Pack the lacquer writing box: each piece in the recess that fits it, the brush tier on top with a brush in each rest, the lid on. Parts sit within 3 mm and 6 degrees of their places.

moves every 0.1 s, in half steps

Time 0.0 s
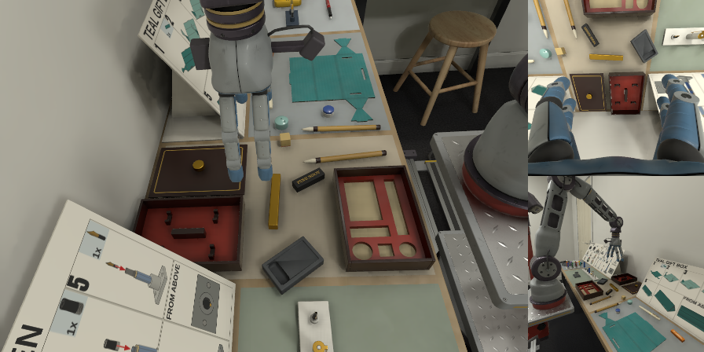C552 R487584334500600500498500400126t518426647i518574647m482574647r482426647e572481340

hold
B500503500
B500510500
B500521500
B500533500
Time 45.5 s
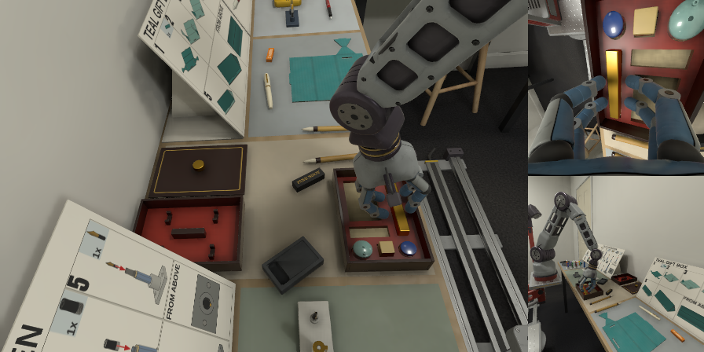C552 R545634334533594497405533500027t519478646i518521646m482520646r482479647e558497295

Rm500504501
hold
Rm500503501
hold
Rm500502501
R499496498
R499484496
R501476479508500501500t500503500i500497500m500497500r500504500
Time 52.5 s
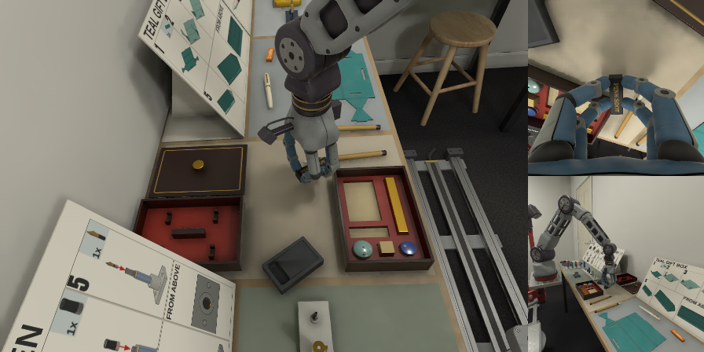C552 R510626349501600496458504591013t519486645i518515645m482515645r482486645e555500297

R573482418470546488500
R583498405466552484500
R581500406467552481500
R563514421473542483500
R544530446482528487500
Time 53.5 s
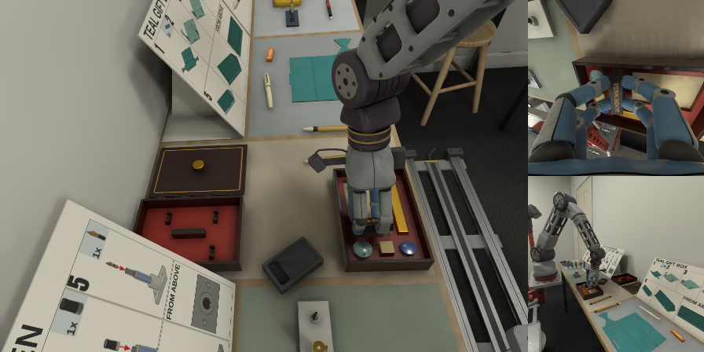C552 R531632323507594466505534594013t519486645i518515645m482515645r482486645e560498298

hold
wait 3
R500506500499502498500
R500512503499504498500
R497512503499504498500
R494508502
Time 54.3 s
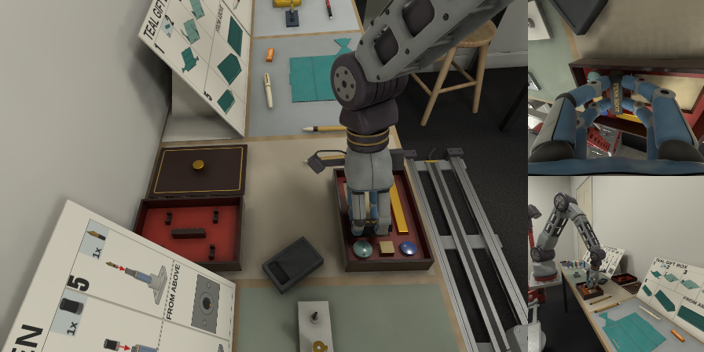C552 R531633324507593465507534594013t519486645i518515645m482515645r482486645e560499300

R493506501500500503500
R496504501499500506500
R500502503501500507500
R500502503502500509500
R501502502500500510500
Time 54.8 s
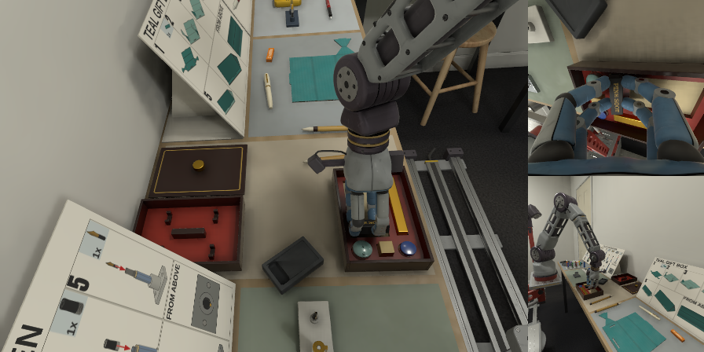C552 R530634324503594465506535594013t519486645i518515645m482515645r482486645e560499300

R501502502500500510500t500523488i500466481m500467481r500532482
R501502502t500508497i500487496m500488496r500512496
R501500502t500499500i500500501m500500501r500500501
Ri500501500m500501500r500499500
hold
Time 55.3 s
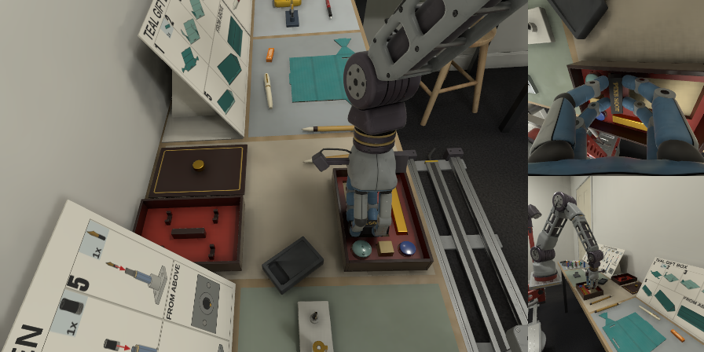C552 R531635324499594465504535594017t518483646i518516646m482517646r482484646e562498301

Rt500500499i500500499m500500499r500500499
Rt500498499i500502499m500502499r500498499
hold
Rt500498500
Rt500499501i500502501r500498501
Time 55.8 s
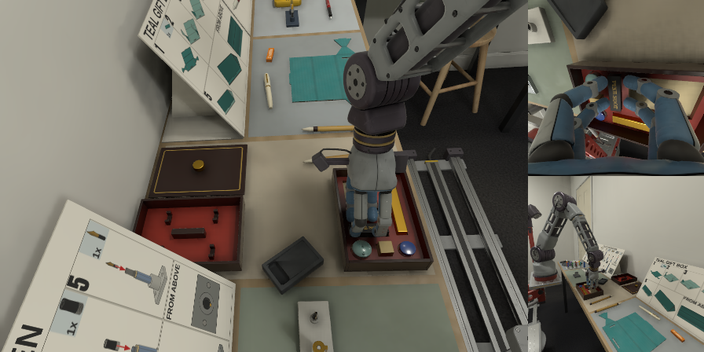C552 R531635324499594465505535594022t518481645i518518645m482519645r482482645e562498301

Rt500498501i500503501m500502501r500497501
R501500502t500498501r500497501
Ri500503501
R500500503i500504501
Rm500502501
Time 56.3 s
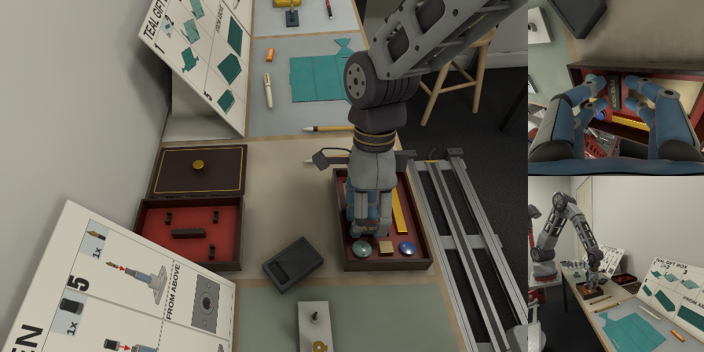C552 R531634324499594465504535594025t518479646i518520646m482520646r482479646e562498301

Ri500504501
R500500500
hold
Ri500504501
R500500500
R501488504
R500468510i500504502
R492454506503496500500i500501501
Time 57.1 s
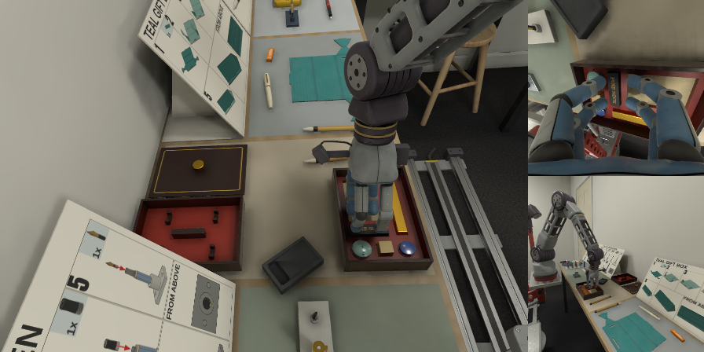C552 R531630326499594465504535594030t518479646i518524647m482522646r482479646e563497300

R478456495505488503500i500499500
R452468475513474507500t500495500i500502499m500504500r500495500
R424484456524458511500t500492500i500505499m500508500r500492500
R400496439533444512500t500489500i500509499m500510500r500489500
R389502432534438511500t500489501i500511500m500511500r500488501
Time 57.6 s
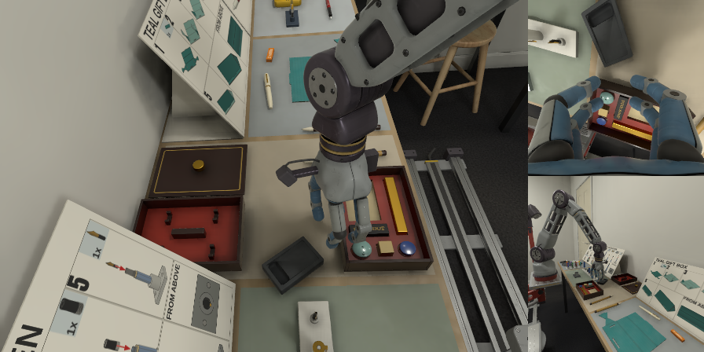C552 R514625317500599483472516595045t518469646i518530646m482530647r482470646e559492287

R394502439532442508500t500489500i500512500m500512500r500488500
R416502452527452504500t500490500i500511500m500511500r500489500
R448510470518468503500t500493500m500508500
R475524484508484501500
R492528493i500502500
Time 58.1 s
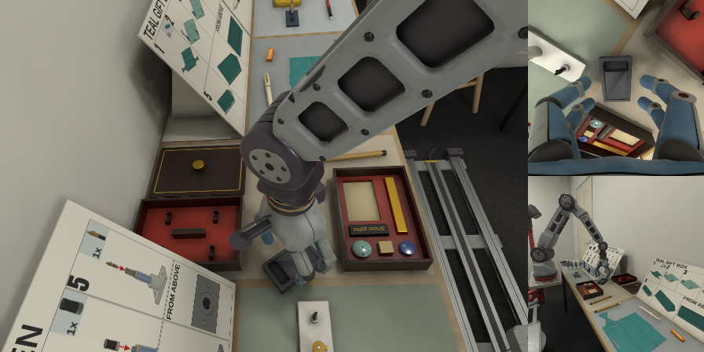C552 R499627309501600500444500583069t518457647i518542646m482542647r482458646e550493277

hold
R500504500
hold
hold
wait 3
R503518500501498502500
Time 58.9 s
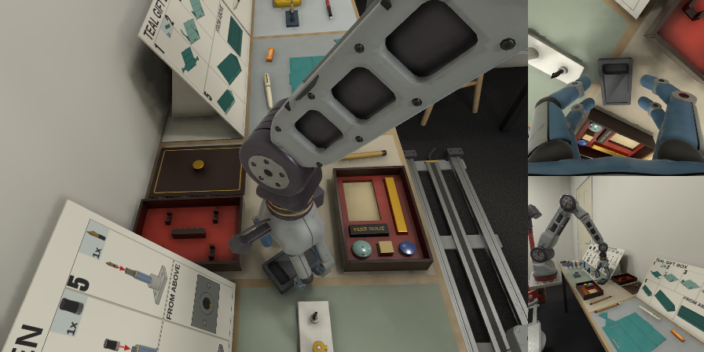C552 R498630309501600500444501583070t518457647i518543646m482543647r482458646e549494277

R503536500
R503540500
R500528500
R500514500
R500506500
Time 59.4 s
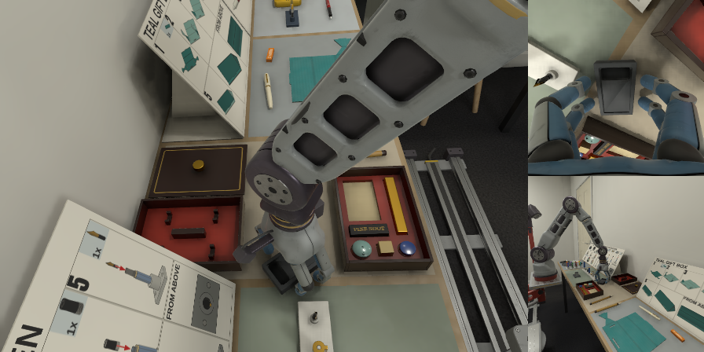C552 R499637309500600500444500583070t518457647i518543646m482543647r482458646e545497280

hold
Rt500502500i500498500m500498500r500502500
Rt500505500i500495500m500495500r500505500
Rt500509500i500491500m500491500r500509500
Rt500510500i500489500m500489500r500511500
Rt500504499i500493499m500494499r500507499
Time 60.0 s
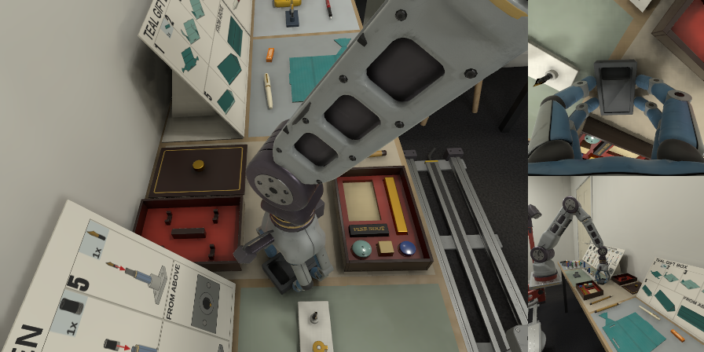C552 R499637309500600500444500583053t518466646i518534646m482535646r482466646e545497280

Rt500515496i500477494m500477494r500522494
Rt500528491i500460485m500460485r500539485
R500500500t500535486i500452477m500452477r500548477
Ri500453478m500453478r500547478
Rt500533488i500455480m500455480r500546480
Rt500531489i500456481m500456481r500544481
Ri500457482m500457482r500543482
Rt500529489r500542482
Rt500529490i500458483m500458483r500541483
R501486502i500459483
R501462502m500459483
R510444510498494501500
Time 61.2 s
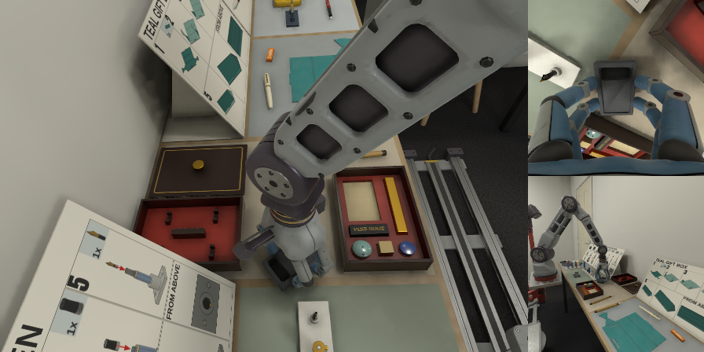C552 R499633309500600500443500582049t519468646i518533646m482533646r482468646e547495279

R523436522498482504500
R545450541498466507500
R566470557499448511500
R581490569500436513500
R587498574503432516500
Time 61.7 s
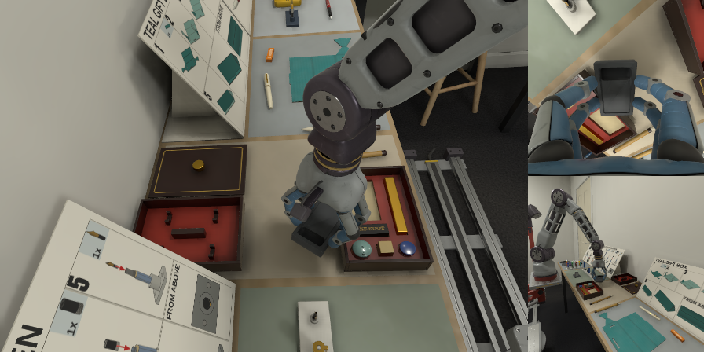C552 R513624321492600498417494555049t519468646i518533646m482533646r482468646e561489280

R589502575503432516500
R590500577505432516500
R582502570506436513500
R564508554506450511500
R542518536505468506500
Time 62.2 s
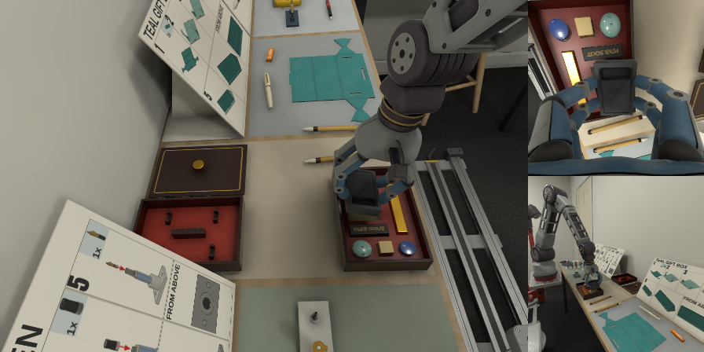C552 R532626337481598494402482508049t519468646i518533646m482533646r482468646e572489290

R521528517503484503500
R507530505
R500520500
hold
hold
hold
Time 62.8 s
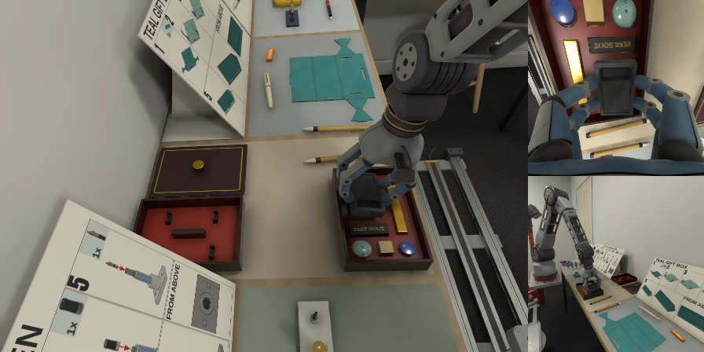C552 R534631339481598494402481504049t519468646i518533646m482533646r482468646e572492295

hold
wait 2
R500506500503500500500
R500514503
R501514507
R500506510501500502500
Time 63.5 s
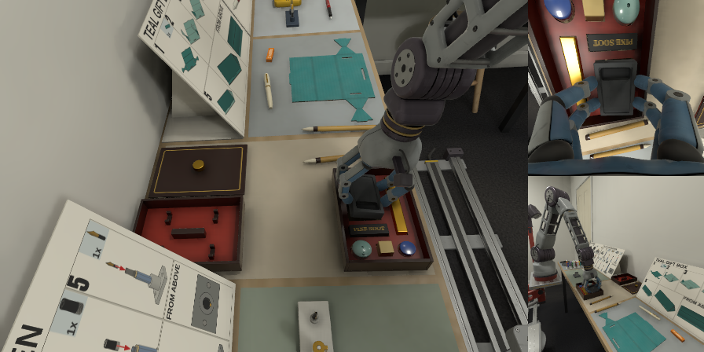C552 R534633340481598495402481503049t519468646i518533646m482533646r482468646e571493296

R501502507504500502500
R501504502507500499500
R502504499509500498500
R502506499508500501500t500522494i500468490m500468490r500532490
Rt500507499i500488498m500488498r500511498
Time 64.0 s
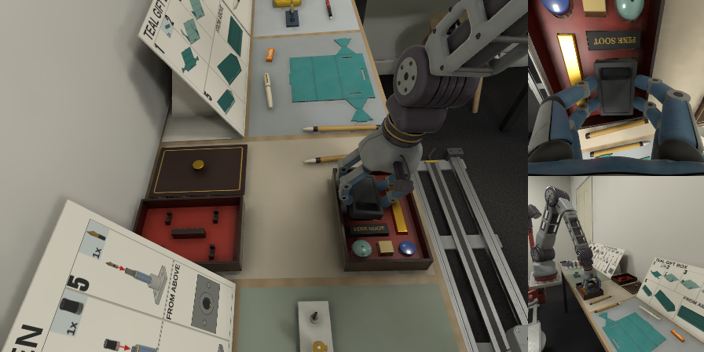C552 R534634340481598500402481502049t519468646i518533646m482533646r482468646e571492295

Rt500499500i500500501m500500501r500500501
R501500502i500500499m500500499r500499500
Rt500499500i500500499m500500499
Rr500499500
Rt500497500i500501500m500501500r500497500
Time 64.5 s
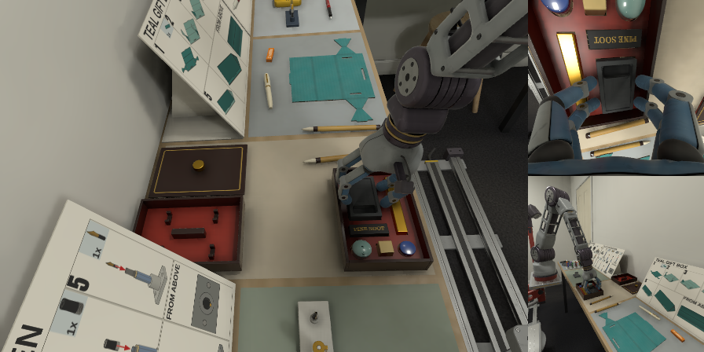C552 R534634340480598501402480502054t519466646i518535646m482535646r482466646e571492295

Rt500495500i500504500m500504500r500494500
Rt500495500r500492500
Rt500495501i500503501m500503501r500491501
Rt500495501r500491501
Rr500491501
Rt500496501r500491500
R503500500t499495501r500490500
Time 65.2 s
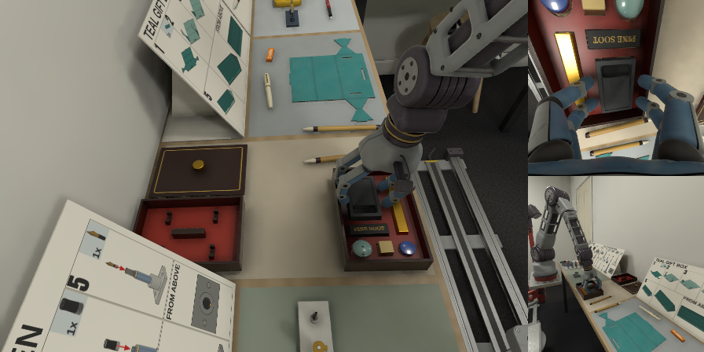C552 R534634340480598501402480502062t519461647i518539647m482539647r482463646e571492295

R504500499
R504500499r500490500
Rt500496500
Ri500501500m500501500
Rr500491501
hold
R504488499t500496499m500502499r500490500
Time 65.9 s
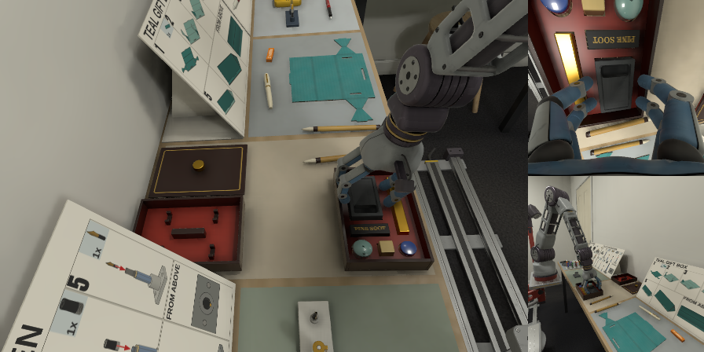C552 R534633340480598501402480502063t518460647i518539647m482539647r482461647e571492295

R507466499
R496452498502494499500m500501500
R472456497503484497500t500502500r500501500
R436472490506466495500t500504500i500496500m500496500r500504500
R401488482509448492500t500507500i500493500m500492500r500508500
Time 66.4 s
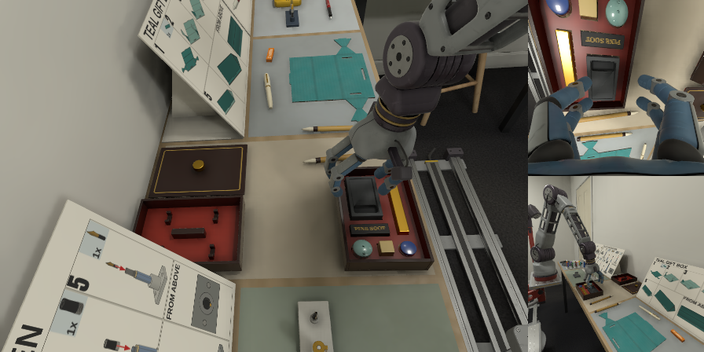C552 R527624339482598501403483486063t518459646i518538647m482539646r482455647e572489289

R373500476510434490500t500509500i500490500m500490500r500510500
R363504477510428490500t500511500i500489500m500489500r500512500
R360502476508426491500t500511500i500488500m500488500r500512500
R361500473508426491500t500511500i500495500m500495500r500512500
R359500472507424492500t500504500i500495500m500495500r500512500
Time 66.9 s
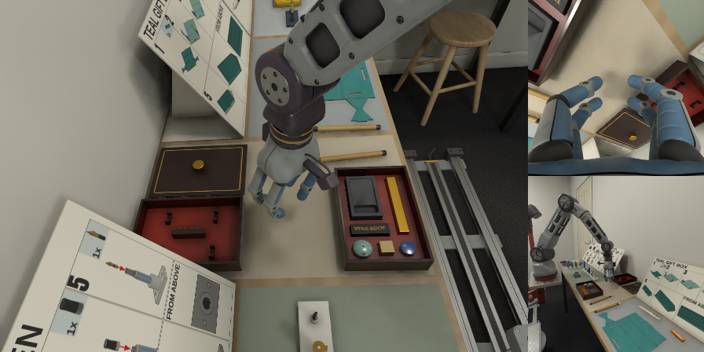C552 R493625333491600501428494430033t518475646i518525647m482525647r482472647e553496288

R361498471507424492500t500504500m500497500r500505500
R363500474504426492500r500505500
R366500474504426492500t500506499i500492498m500492498r500507498
R376502477502432493500t500500501i500499500m500499500r500501500
R394498477501442494500t500499500i500501500r500500501
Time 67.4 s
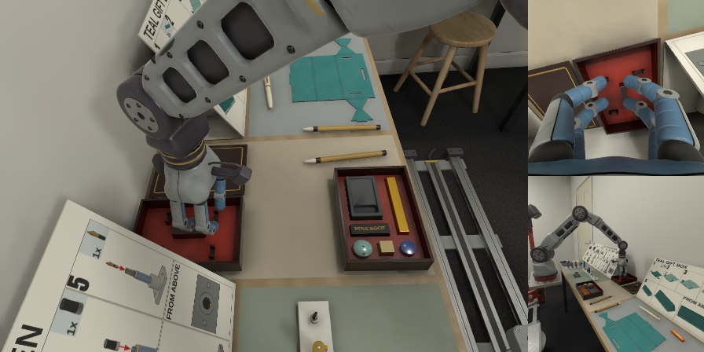C552 R460624326498600500483500401025t518479646i518519646m482519646r482479646e532509286

R423506485499458496500m500503501r500498501
R457516491499476498500
R483520498
hold
R500504500
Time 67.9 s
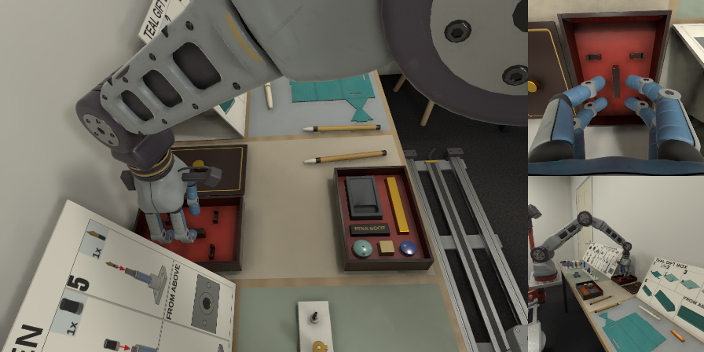C552 R452627325500600500498500400028t518478646i518522647m482522647r482478647e524517287

hold
hold
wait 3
R500520500
R503538500502498499500
R503544500
